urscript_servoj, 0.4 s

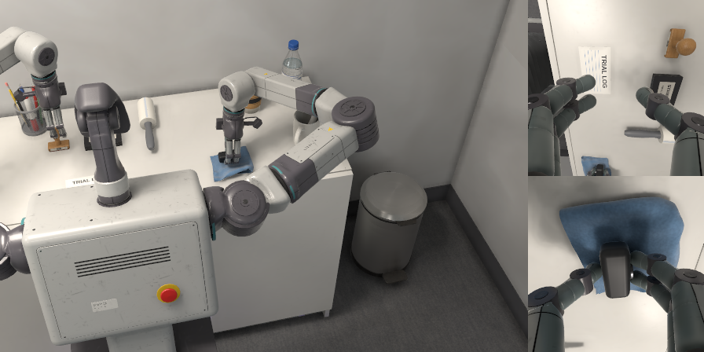R joints -47 114 53 104 -76 74 33, 538 -307 830, -2 11 -99, -100 2 3, 27, tips 0 -22 145, 12 21 147, -12 22 146. L joints 128 39 -99 90 -73 95 50, 580 142 992, 0 0 -100, 100 0 0, 42, tips 0 30 145, 12 -29 146, -12 -29 146. Torso joints 137. Camera -777 -86 2104, 68 -17 -71, -23 -97 1
servoj([-0.8143, 1.9850, 0.9322, 1.8123, -1.3285, 1.2976, 0.5770]) # right
rq_move(201) # right
set_thumb([0.000, -0.022, 0.145]) # right
set_index([0.012, 0.021, 0.147]) # right
set_middle([-0.012, 0.022, 0.146]) # right
servoj([2.2338, 0.6880, -1.7258, 1.5724, -1.2757, 1.6595, 0.8736]) # left
rq_move(170) # left
set_thumb([0.000, 0.030, 0.145]) # left
set_index([0.012, -0.029, 0.146]) # left
set_middle([-0.012, -0.029, 0.146]) # left
set_torso([0.137])

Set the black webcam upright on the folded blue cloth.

rq_move(154) # right
set_thumb([0.000, -0.034, 0.145]) # right
set_index([0.012, 0.034, 0.147]) # right
set_middle([-0.012, 0.033, 0.146]) # right
set_index([0.012, -0.030, 0.146]) # left
